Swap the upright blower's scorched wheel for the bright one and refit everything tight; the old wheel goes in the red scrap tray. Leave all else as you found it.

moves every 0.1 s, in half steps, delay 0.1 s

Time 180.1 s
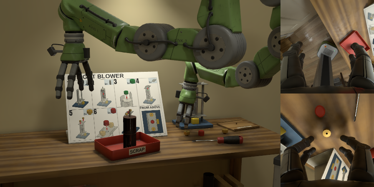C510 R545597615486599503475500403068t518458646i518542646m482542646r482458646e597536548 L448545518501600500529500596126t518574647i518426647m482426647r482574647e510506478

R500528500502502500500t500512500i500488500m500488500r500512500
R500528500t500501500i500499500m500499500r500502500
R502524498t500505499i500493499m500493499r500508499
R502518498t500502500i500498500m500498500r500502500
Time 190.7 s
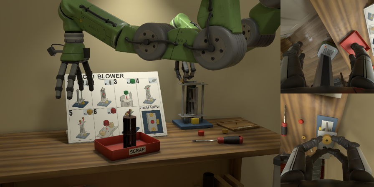C510 R552554653513599504468500595019t518482646i518517646m482506642r482496641e578518587 L448545517501600500529500596126t518574647i518426647m482426647r482574647e510506478

R502496490500564500500
R503494494500522500500
R503492496t500525488i501468483m500481489r500519489
Rt500518493i501476490m500489495r500510495
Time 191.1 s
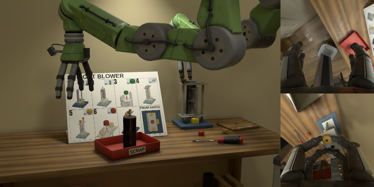C510 R552554651514599497517501598019t518482646i518517646m482506642r482496641e578513588 L448545518501600500529500596126t518574647i518426647m482426647r482574647e510506478

R503494496502500500500
Rt500521491i501473487m500485492r500514492
Rt500524489i501469484m500482490r500518490e500482502
Rt500526487i501465480m500479487r500521487
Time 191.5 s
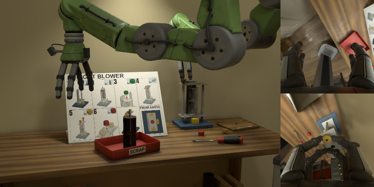C510 R552554651514599497517500598020t518482646i518518646m482506642r482495642e578513587 L448545518501600500529500596126t518574647i518426647m482426647r482574647e510506478

Rt500527486i501464479m500477486r500522486
Rt500521491i500472486m500483490r500517490
Rt500507497i500490496m500494497r500506497
Rt500499500i500501500m500501500r500499500
Rt500499500i500501500m500501500r500499500
R502496498500492500500t500499500i500501500m500501500r500498500
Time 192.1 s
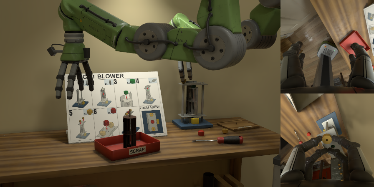C510 R552554651514599497517500598023t518480647i518519647m482508643r482494642e578512587 L448545518501600500529500596126t518574647i518426647m482426647r482574647e510506478

R502498502500454500500t500499500i500502500m500502500r500498500
R500500508500412502500t500495499i500505500m500508501r500492501
R498500510500394500500t500493499i500506500m500513502r500486503
R496496509500390500500t500495500i500504500m500513503r500486504
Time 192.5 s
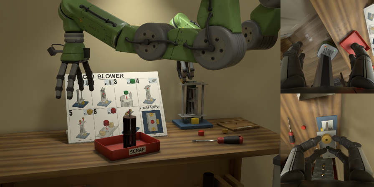C510 R552554653513599505463500593033t518475646i518524647m482515644r482487643e579514585 L448545518501600500529500596126t518574647i518426647m482426647r482574647e510506478

R492496509500388500500t500499500m500509502r500489503
R492496509500390500500m500506502
R491496506500390500500t500502500r500496501
R487498502500390500500
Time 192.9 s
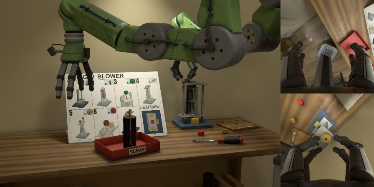C510 R550553656507599512410501544036t518474646i518525647m482524646r482476646e580515584 L448545518501600500529500596126t518574647i518426647m482426647r482574647e510506478

R486500497500390502500
R489500496500390502500
R489498494502390500500
R490498490502390500500
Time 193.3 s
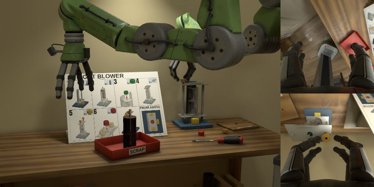C510 R546553656495599513407500462034t518475646i518525647m482525647r482475647e582515582 L448545518501600500529500596126t518574647i518426647m482426647r482574647e510506478

R490498486500390500500
R495498485500390500500
R497496485500390500500
R499498485500390500500
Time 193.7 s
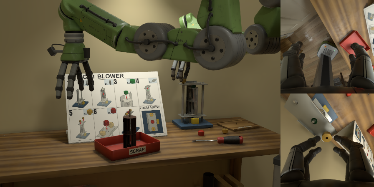C510 R544553653487599503477500403034t518475646i518525647m482525647r482475647e584511583 L448545518501600500529500596126t518574647i518426647m482426647r482574647e510506478

R501498484500388502500
R503498484500388500500
R507496485500390500500
R509496485500390500500
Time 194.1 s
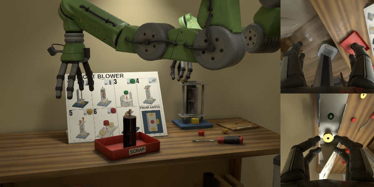C510 R543553651488599493548500412034t518475646i518525647m482525647r482475647e584506585 L448545518501600500529500596126t518574647i518426647m482426647r482574647e510506478

R513496486502388500500
R514498489500388500500
R514500492500390500500e488478512
R515502497500390500500e488496508
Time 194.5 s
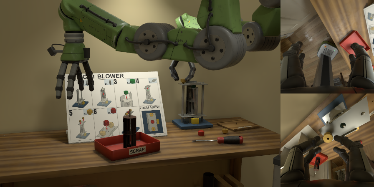C510 R546553648497599486598500478034t518475646i518525647m482525647r482475647e582497587 L448545518501600500529500596126t518574647i518426647m482426647r482574647e510506478

R516504499500390500500e489500504
R514502503500396500500e489496502
R508502500500436500500e494498501
R505500497500478500500e498498502
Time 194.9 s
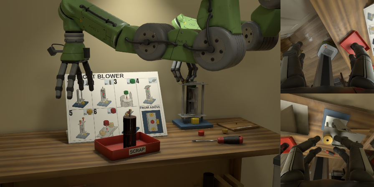C510 R549554648507599487585500552034t518475646i518525647m482525647r482475647e580496588 L448545518501600500529500596126t518574647i518426647m482426647r482574647e510506478

hold
hold
R503498496
R505496497
hold
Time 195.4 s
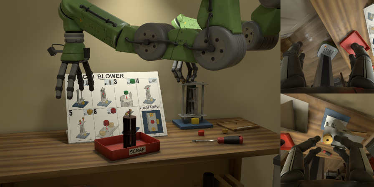C510 R550554648508599488583500555034t518475646i518525647m482525647r482475647e580496587 L448545518501600500529500596126t518574647i518426647m482426647r482574647e510506478

hold
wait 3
Rt500505500i500494500m500494500r500506500
Rt500511500i500489500m500489500r500512500
Rt500511500i500488500m500488500r500512500
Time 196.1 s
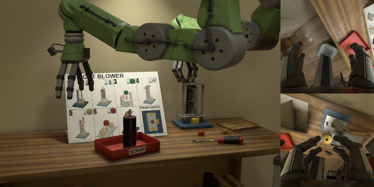C510 R550554648508599488583500555029t518478646i518523647m482522647r482477647e580496587 L448545518501600500529500596126t518574647i518426647m482426647r482574647e510506478

R500498498500508500500t500503499i500495498m500495498r500505498
R497498495500546500500t500511494i500481491m500485492r500515492
R491500494500588500500t500521488i500468482m500474484r500526484
R489498496500606500500t500525487i500464479m500472483r500528483
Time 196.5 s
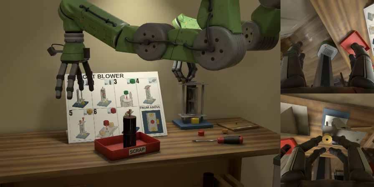C510 R549554648505599486594500534021t518481646i518518646m482507642r482493642e580497587 L448545518501600500529500596126t518574647i518426647m482426647r482574647e510506478

R486496497502610500500t500526487i500463479m500477487r500523487
R488496500502612500500i500463480m500478488
R487496504500610500500
R489498506500610500500m500478487
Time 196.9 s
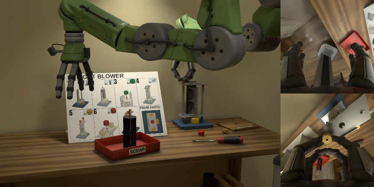C510 R546554648493599487588500452019t518482645i518518646m482505641r482495641e582505587 L448545518501600500529500596126t518574647i518426647m482426647r482574647e510506478

R490496508502610500500
R494498509502610500500
R496498511500610500500
R500496512500610500500
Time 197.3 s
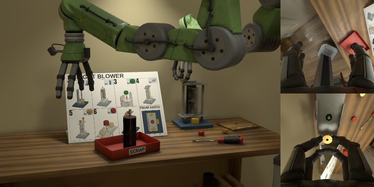C510 R544554651486599497524500403019t518483645i518518646m482505641r482495642e583514586 L448545518501600500529500596126t518574647i518426647m482426647r482574647e510506478

R502496513500610500500
R504498511500610500500
R506496509502610500500
R509498508500610500500
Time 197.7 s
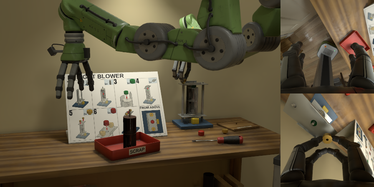C510 R545554655488599508444500417019t518483645i518518646m482505641r482495642e583519584 L448545518501600500529500596126t518574647i518426647m482426647r482574647e510506478

R511498506500610500500
R513498505500610498500
R514498501500610498500
R515498499500612500500
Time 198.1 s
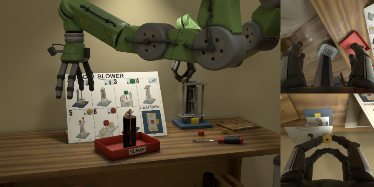C510 R548554656498599514401500486019t518483645i518518646m482505641r482495642e582522583 L448545518501600500529500596126t518574647i518426647m482426647r482574647e510506478

R515498497500612500500
R514498492500610500500
R512498490498610500500
R510498490498610500500
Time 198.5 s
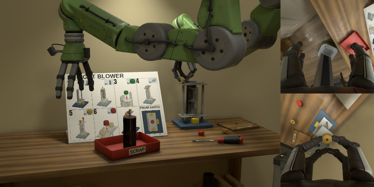C510 R551554655509599511423500564019t518483645i518518646m482505641r482495642e580521584 L448545517501600500529500596126t518574647i518426647m482426647r482574647e510506478

R507498487500610498500
R505496485500612498500
R503498484500604500500
R502498488500564500500
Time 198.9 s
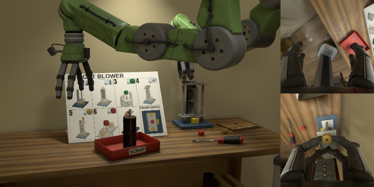C510 R552554651514599499505500600019t518482646i518517646m482505641r482495642e578515587 L448545517501600500529500596126t518574647i518426647m482426647r482574647e510506478

R501498494500524500500
hold
hold
Rt500520491i499471486m500483490r500517490e498484502
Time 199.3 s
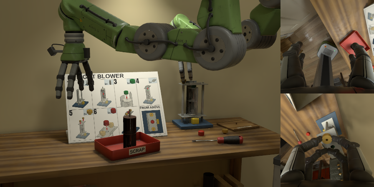C510 R552554651514599498515500599019t518482646i518517646m482505641r482495642e578514587 L448545518501600500529500596126t518574647i518426647m482426647r482574647e510506478

Rt500507497i500490496m500494497r500506497
Rt500499500i500501500m500501500r500499500e500488500 Le498502502
R500498498500492500500t500499500
R501498504500452500500t500499500i500501500m500501500r500499500
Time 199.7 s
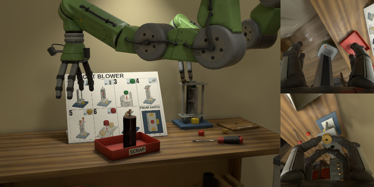C510 R552554651514599498514500599023t518480646i518519646m482507642r482493642e578512587 L448545518500600500529500596126t518574647i518426647m482426647r482574647e510506478

R502498509500412500500t500499500i500502500m500502500r500498500
R500494510500394500500t500495500i500506500m500508501r500492501
R496492509500390500500t500494500m500513503r500487503
R492494509500390500500m500513503r500486503
